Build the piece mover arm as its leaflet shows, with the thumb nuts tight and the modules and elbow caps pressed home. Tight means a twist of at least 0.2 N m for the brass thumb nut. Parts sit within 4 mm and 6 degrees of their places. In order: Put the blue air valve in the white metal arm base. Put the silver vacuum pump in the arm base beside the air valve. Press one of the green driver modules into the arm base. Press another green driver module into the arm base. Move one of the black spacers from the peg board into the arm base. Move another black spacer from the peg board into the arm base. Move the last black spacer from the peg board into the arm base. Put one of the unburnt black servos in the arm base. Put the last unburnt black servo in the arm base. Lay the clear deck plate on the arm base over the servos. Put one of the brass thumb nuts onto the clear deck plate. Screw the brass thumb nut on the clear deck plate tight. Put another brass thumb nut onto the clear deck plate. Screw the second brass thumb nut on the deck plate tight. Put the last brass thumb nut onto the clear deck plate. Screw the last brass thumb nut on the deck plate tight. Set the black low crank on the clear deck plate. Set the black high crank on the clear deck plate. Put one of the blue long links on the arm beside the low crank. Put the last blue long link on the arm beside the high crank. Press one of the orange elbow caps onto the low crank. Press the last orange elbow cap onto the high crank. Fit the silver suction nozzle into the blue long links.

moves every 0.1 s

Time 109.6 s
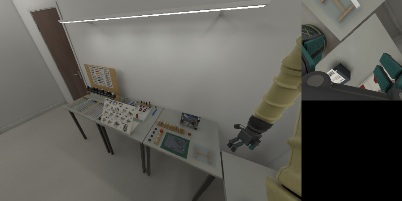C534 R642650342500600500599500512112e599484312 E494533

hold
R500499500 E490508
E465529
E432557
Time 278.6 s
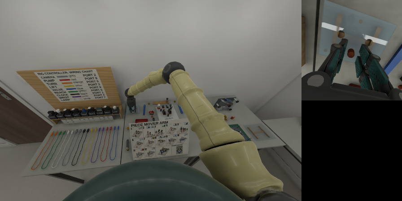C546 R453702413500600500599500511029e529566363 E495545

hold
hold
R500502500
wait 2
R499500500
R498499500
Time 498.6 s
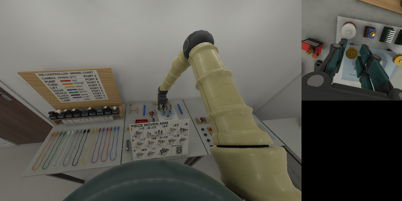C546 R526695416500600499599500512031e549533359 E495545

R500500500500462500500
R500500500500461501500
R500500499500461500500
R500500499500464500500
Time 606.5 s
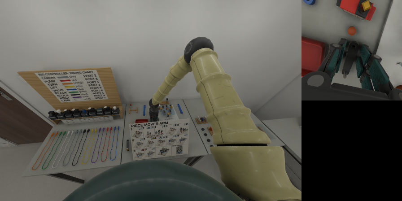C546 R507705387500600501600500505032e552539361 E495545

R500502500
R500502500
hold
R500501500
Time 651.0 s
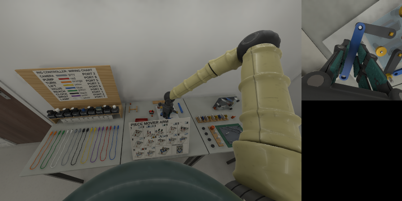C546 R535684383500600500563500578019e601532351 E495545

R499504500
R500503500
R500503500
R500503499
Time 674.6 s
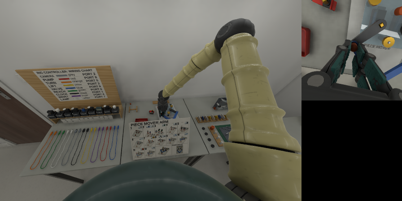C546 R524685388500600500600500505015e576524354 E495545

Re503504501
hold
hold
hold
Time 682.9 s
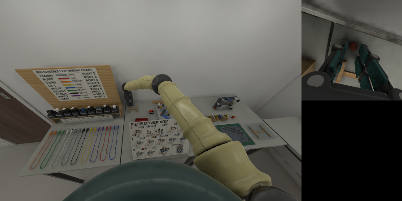C546 R442701435500600504599500514027e515582359 E495545

R500503500
R500502499
hold
R500500500
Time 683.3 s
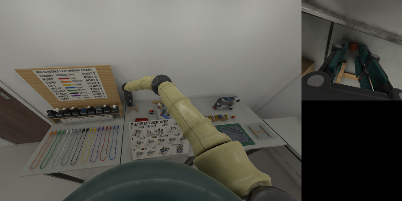C546 R442702435500600504599500514027e515582359 E495545

hold
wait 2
R500499500500500500473
hold
hold
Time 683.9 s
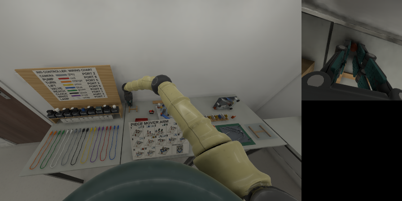C546 R442702435500600504599500514016e515583359 E495545

hold
hold
hold
R501490499
R503480497
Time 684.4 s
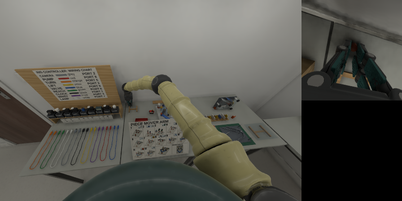C546 R442700435500600504599500514014e516581359 E495545

R513471494e521465507
R524469490
R533471488500499501500
R537478485499498500500
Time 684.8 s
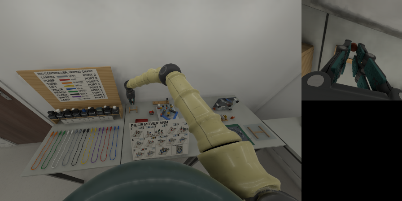C546 R451691431499600505599500514014e527566363 E495545

R541479487499496500500e540466502
R542483486499495500500
R544487485499495500500
R544489486499495500500e539476499
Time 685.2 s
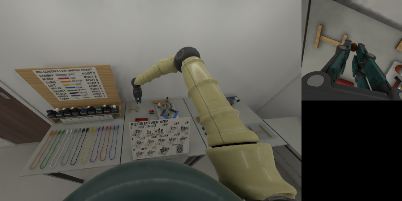C546 R470680425499600506598500521014e544547363 E495545

R545494485499495499500
R545496487499496499500e538484497
R545498487499496500500
R545497487499495500500
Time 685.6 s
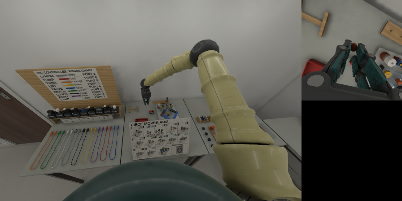C546 R490679420499600505596500527014e561541362 E495545

R544498486499495500500e536488493
R542497486500495500500
R543498485500495499500e536490491
R544497486499495499500
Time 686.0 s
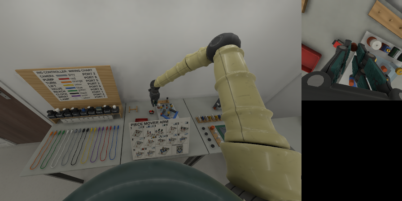C546 R510678414498600505594500535014e577535358 E495545

R545498486499495500500
R545498486500495500500
R544498485500496500500e536493487
R544498485499496499500
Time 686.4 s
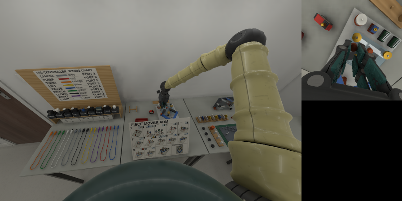C546 R530677408498600505591500542014e593531353 E495545

R544499485499495499500e536496485
R543500485500495500500
R542499485
R541498485e532496482
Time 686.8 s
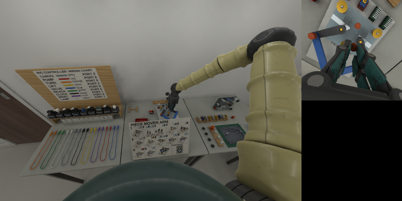C546 R547677402497600505588500547014e609528346 E495545

R537499487
R532501489
R523502492
R515501495e512502493
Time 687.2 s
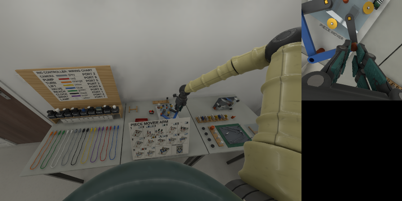C546 R563677397497600504588501547014e619527340 E495545

R507502497
R502503499
R499503500
R499502500
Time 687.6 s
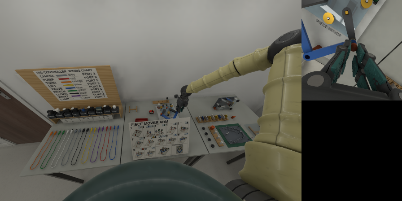C546 R565678396498600504588500547014e621528339 E495545

R499501500
R499501499
R499501499
R500501500
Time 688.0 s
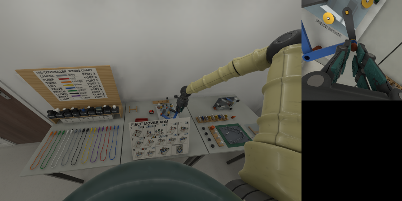C546 R565679396498600504588500547014e621529340 E495545

hold
hold
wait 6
R499500500
R499502499499500499500
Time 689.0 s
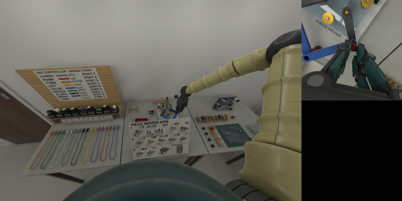C546 R565679396498600504588500547014e621529340 E495545

R499503499
R500503500
R500503500
R500503500
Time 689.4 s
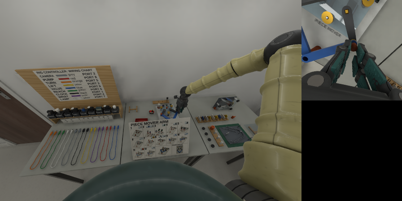C546 R565681396498600503588500547014e620530341 E495545

R499503501
R499503500
R500502500
R500502499
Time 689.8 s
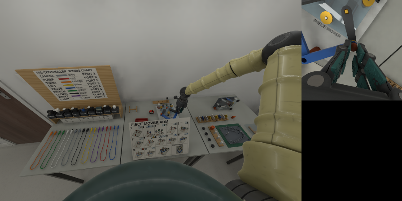C546 R565682396498600503588500547014e619530341 E495545

R500502499
R499502500
R499502500
R500500500
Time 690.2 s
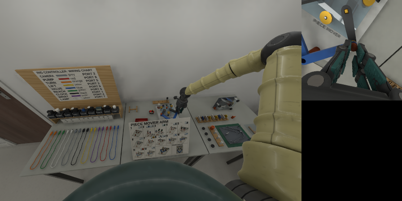C546 R565683396498600503588500547014e619531342 E495545

hold
R500500500
hold
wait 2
R499500499500500500517
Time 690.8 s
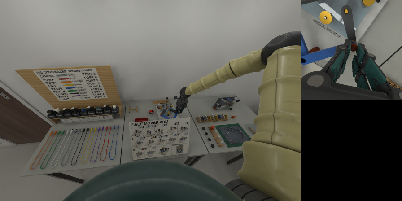C546 R565683396498600503588500547014e619531342 E495545

hold
hold
hold
hold
hold
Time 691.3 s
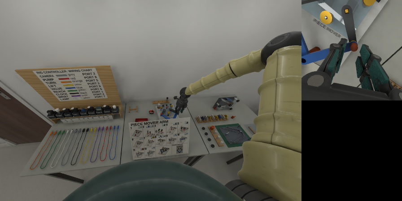C546 R565683396498600503588500547032e619531342 E495545

R500499500
R499493501
R498483503
R496481509500496499500
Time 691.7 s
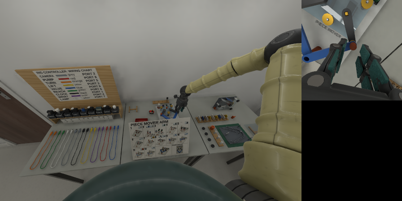C546 R565678397498600503588500548032e619529340 E495545

R493487516500491499500
R491495520500487499500
R492499520499484499500e500514506
R494500518499483499500
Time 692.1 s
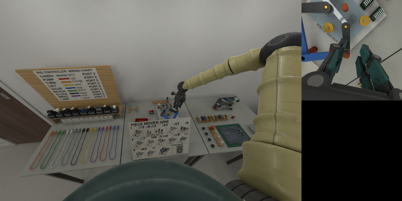C546 R562676405499600502578499563032e619531342 E495545

R494500517500483500500
R493500517501482500500
R493500517500482499500
R493500518500483499500
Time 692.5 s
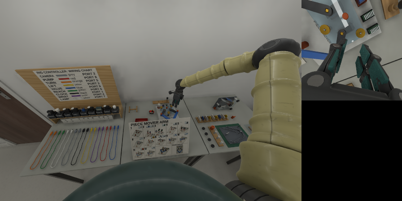C546 R558676414500600501555499583032e617536345 E495545

R494500517500483500500e498513506
R494500517500483500500
R494501517500483500500
R493501517501483499500
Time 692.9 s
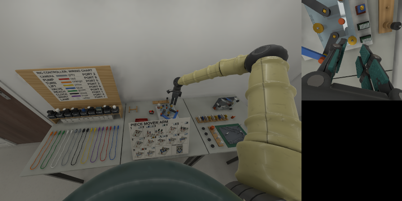C546 R556677421499600501532499595032e615542348 E495545

R493501517501483499500e495512506
R492500517500482500500
R493501517500482500500
R493500518500483500500
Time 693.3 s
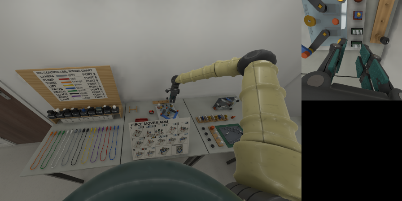C546 R552677429500600501505499600032e612548351 E495545

R493500517500483499500
R491500522500486499500
R488502529500492500500e481519512
R487507532500496500500
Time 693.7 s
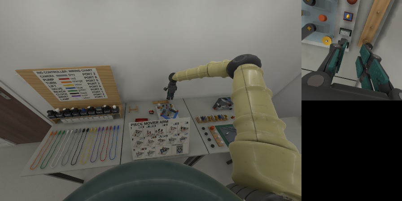C546 R548678440500600500487500599032e605554355 E495545

R489513530
R492513523501500500500
R495510513
R497507506
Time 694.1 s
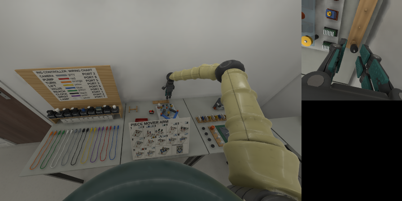C546 R545683449500600500486500599032e596562359 E495545

R499505503
R500504501
R500502500
R500501500
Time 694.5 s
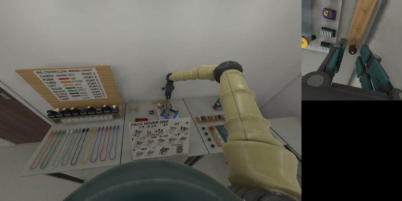C546 R545685449500600500486500599032e595563360 E495545

R499501500
hold
hold
hold
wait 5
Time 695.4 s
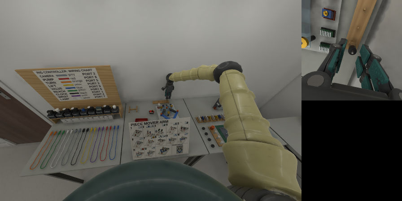C546 R545685449500600500486500599032e595564360 E495545

R500504500
R500507501
R500508501e501509500
R500507500
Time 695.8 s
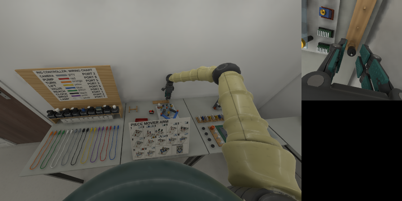C546 R545688450500600500486500599032e595566360 E495545

R500506499
R499503500
R499502500
hold
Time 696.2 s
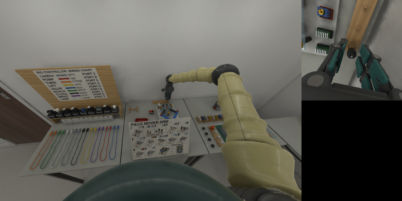C546 R545689450500600500486500599032e594568360 E495545

hold
R500499499500500500468
hold
hold
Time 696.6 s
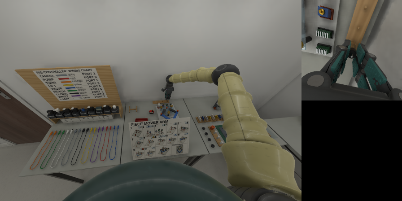C546 R545689449500600500486500599016e594567360 E495545

hold
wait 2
R499498500
R499495500500499500500
R500493500
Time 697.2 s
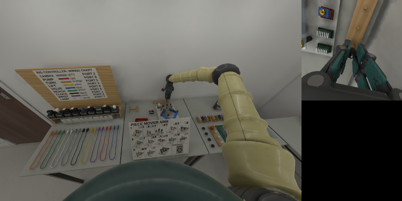C546 R545688449500600500486500599015e595567360 E495545

R500491500
R500488500
R500486500
R499482499
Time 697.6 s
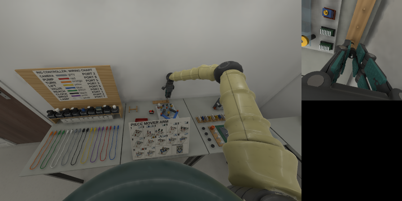C546 R545684450500600500486500599015e595564360 E495545

R499478496
R500474484
R500471471e523470487
R500472463
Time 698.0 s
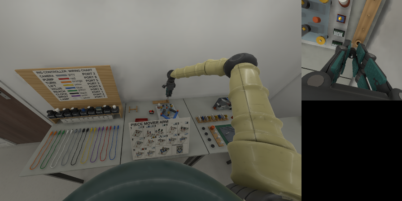C546 R545671441500600501486499599015e602553356 E495545

R501477459
R501486457e524476483
R501493455
R501498453
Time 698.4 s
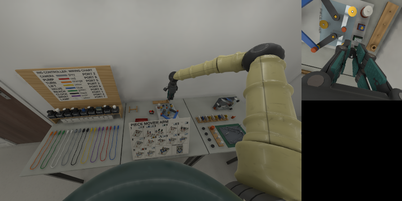C546 R546666422500600501486499599015e612541349 E495545

R501499453e518484485
R500500453
R500500454e516487486
R501499455
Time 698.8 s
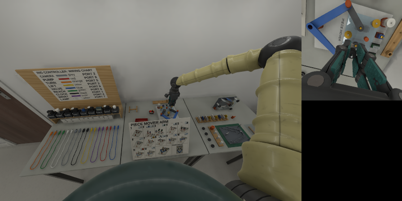C546 R547666404500600501486499599015e619534343 E495545

R502499455e515489486
R502499455
R502500456e513490487
R501501459
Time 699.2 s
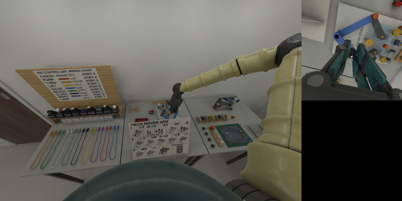C546 R548666382500600501486499599015e625529337 E495545

R500501465
R499502475e505498495
R499503484
R500503491
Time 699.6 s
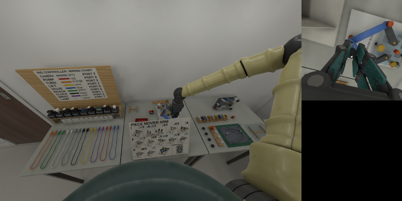C546 R548667372500600500486500599015e628527334 E495545

hold
R499501500
hold
hold
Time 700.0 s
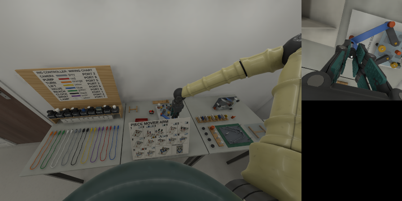C546 R548667372500600500486500599015e627527334 E495545

hold
R500500500
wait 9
R500503499500501500500
R500505499
R500505500
